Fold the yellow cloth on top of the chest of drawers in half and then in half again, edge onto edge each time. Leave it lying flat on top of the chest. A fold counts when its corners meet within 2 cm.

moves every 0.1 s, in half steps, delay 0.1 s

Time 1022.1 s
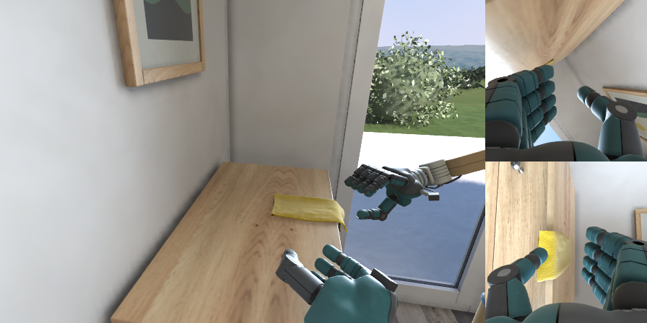C522 R590610434407522472476403505066t500452681i543544684m514544684r486544684l457544684e716553426 L528593348476520595417445491040t500535681i543469684m514469684r486469684l457469684e624580268

R504536497504508513500
R502524498503504506500
R502514498502502502500
R502504498
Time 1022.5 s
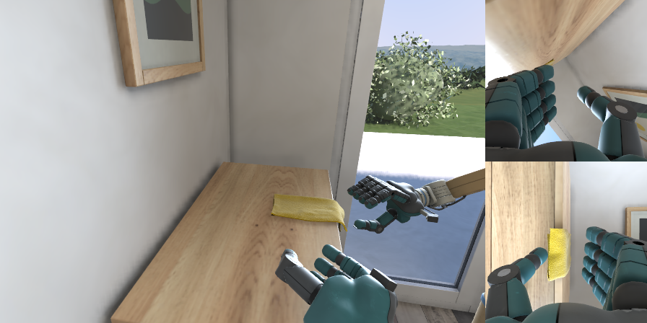C522 R591620434403510479490401502066t500452681i543544684m514544684r486544684l457544684e711560419 L528593348476520595417445491040t500535681i543469684m514469684r486469684l457469684e624580268

hold
hold
hold
hold
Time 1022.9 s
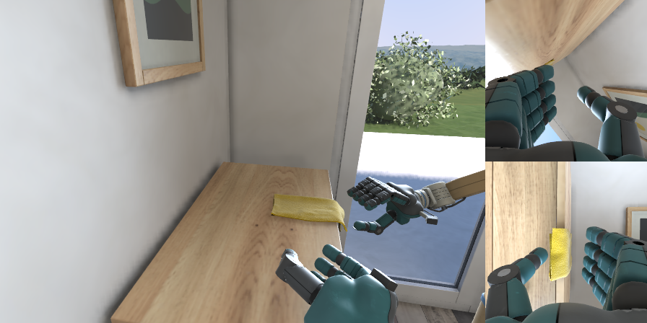C522 R591621434403510479490401502066t500452681i543544684m514544684r486544684l457544684e710560418 L528593348476520595417445491040t500535681i543469684m514469684r486469684l457469684e624580268

hold
R501498496
hold
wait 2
R498502498501500504500t500499500i500501500m500501500r500501500l500501500
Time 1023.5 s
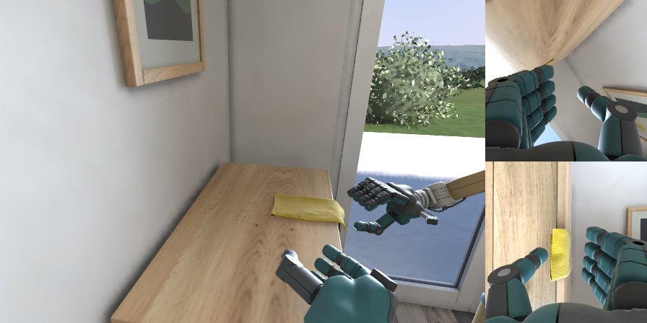C522 R591621433403510479489401502066t500452681i543544684m514544684r486544684l457544684e710560418 L528593348476520595417445491040t500535681i543469684m514469684r486469684l457469684e624580268

R492506499502502510500t500497500i500503500m500503500r500503500l500503500
R484512501503502516500
R480514503505500519500
R476512504506500521500t500498500i500502500m500502500r500502500l500502500
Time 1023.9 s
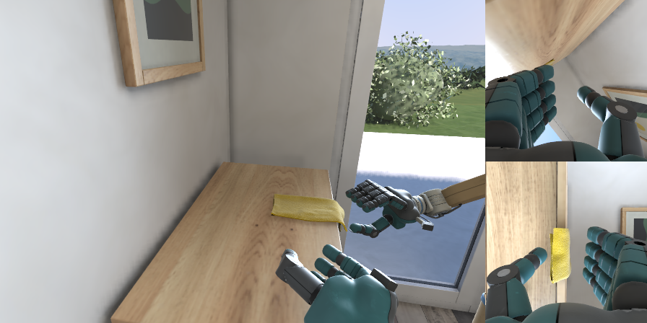C522 R589623434402502480498400500070t500451681i543546684m514546684r486546684l457546684e706564417 L528593348476520595417445491040t500535681i543469684m514469684r486469684l457469684e624580268

R474508504504500522500
R474504504503500518500
R478498504504500513500i500499500m500499500r500499500l500499500
R484492501504500510500i500499500m500499500r500499500l500499500
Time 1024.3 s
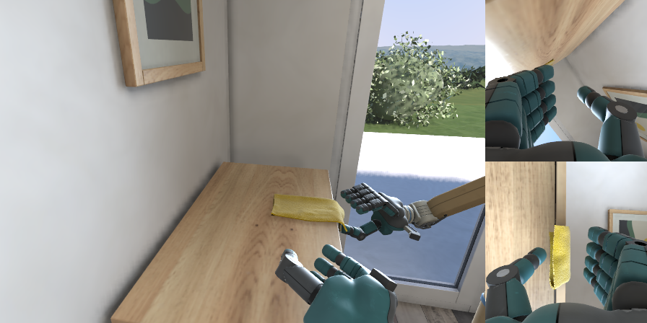C522 R583625435403488479513401497072t500450681i543548684m514548684r486548684l457548684e693571419 L528593348476520595417445491040t500535681i543469684m514469684r486469684l457469684e624580268

R490488500t500502500i500498500m500498500r500498500l500498500
R496486499500500502500t500503500i500499500m500499500r500499500l500499500
R500488498t500502500i500498500m500498500r500498500l500498500
R500490498t500503499
